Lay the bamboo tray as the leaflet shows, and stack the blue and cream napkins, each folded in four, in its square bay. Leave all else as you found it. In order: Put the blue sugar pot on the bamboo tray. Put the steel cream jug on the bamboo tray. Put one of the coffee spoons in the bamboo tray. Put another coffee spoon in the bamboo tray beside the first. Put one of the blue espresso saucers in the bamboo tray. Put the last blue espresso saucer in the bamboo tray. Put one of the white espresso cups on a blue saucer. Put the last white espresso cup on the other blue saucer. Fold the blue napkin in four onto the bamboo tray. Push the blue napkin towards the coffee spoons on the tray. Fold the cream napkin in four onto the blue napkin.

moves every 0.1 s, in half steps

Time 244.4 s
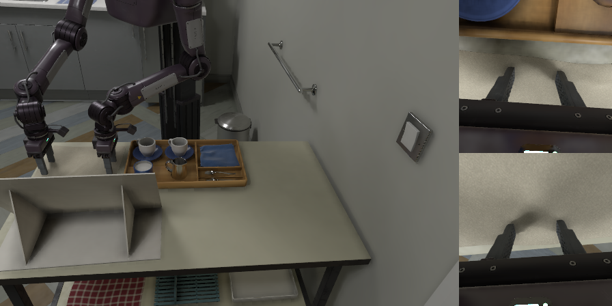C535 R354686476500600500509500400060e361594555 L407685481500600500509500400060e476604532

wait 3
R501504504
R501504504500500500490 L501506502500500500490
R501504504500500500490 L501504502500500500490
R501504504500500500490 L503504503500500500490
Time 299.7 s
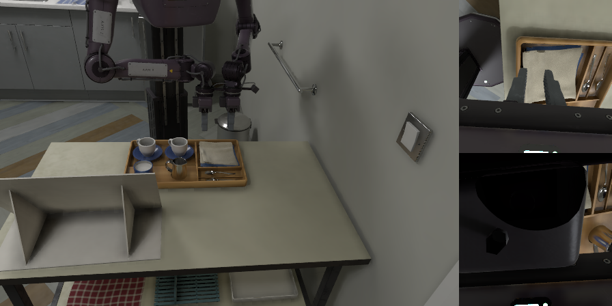C535 R487663519503598480511480403025e400603508 L511662522502598481511481403024e523594620

R500486487508500501500 L499486486508500501500
R498488488506500501500 L501488489507500499500
R499490493503500500500 L502490493504500499500
R499494496501500502500 L499494496503500500500
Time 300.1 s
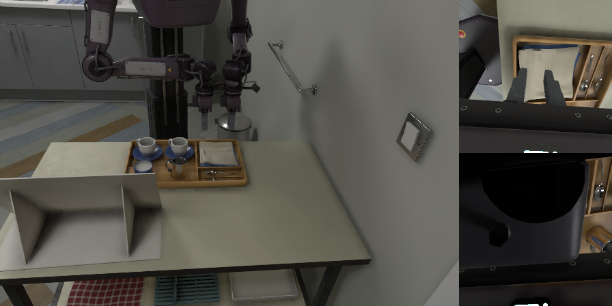C535 R487661516502599485511485402025e398603512 L512660519502599486511486402024e515598616

hold
L500498500
hold
hold
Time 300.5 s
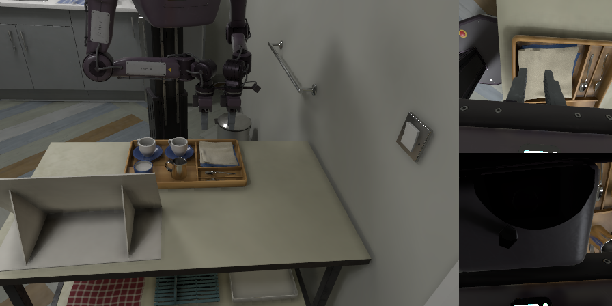C535 R487660516502599486512486402025e398603512 L512659519501599487511487402024e513598615

R493492503504500499540 L501494504500500500540
R487486506510500500540 L506488508500500500540
R479480509514500501540 L509480511500500500540
R473472509520500502540 L512474511500500500540
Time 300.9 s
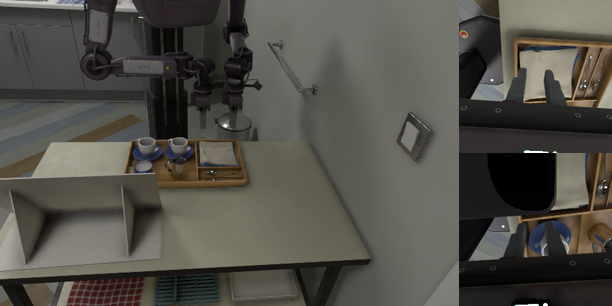C535 R484657517501600493512492401035e395604517 L513657520501599487511487402033e510598616

R469470510521500501540 L514470511500500500540
R469472510521500504540e485500545 L515472516500500500540
R468472508521500504540e493498539 L517472515500500500540
R469470507523500502532e493498542 L518470513499500498534
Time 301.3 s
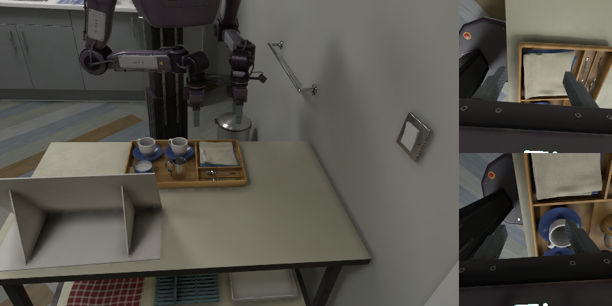C535 R478651519500600510512510401092e392603529 L517650523501599487511487402090e500596617

R469470507523500502500e496496542 L518470513
R469470510520500502500e499496537 L518470513502500499500
R472470510520500502500 L517470515
R474472506518500503500 L514472514
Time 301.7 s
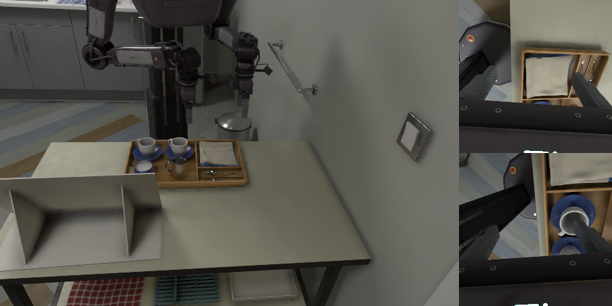C535 R471644520499596526512526404110e391603538 L521644526501599487511486402110e489595615

R481478505514500501500 L509480511
R487486506510500502500 L506486508
R493492503504500502500 L504492505
hold
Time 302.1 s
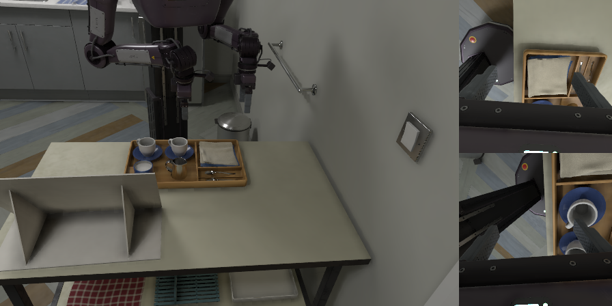C535 R468641521498594534511534407110e392602540 L523640527502599487511487402110e485594614

hold
hold
hold
hold
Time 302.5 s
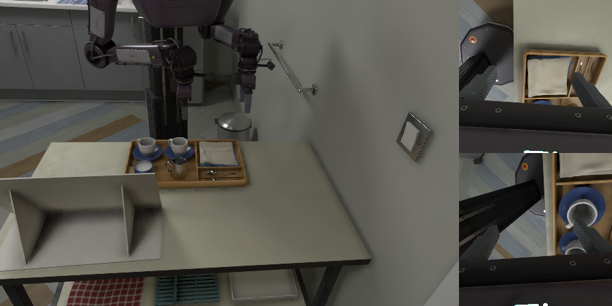C535 R468641521498594534511534407110e392602540 L523641527502599487511487402110e485594614

hold
hold
hold
hold
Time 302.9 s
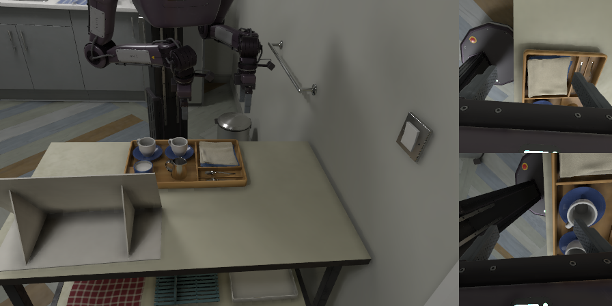C535 R468641521498594534511534406110e392602540 L523641527502599487511487402110e485594614

done
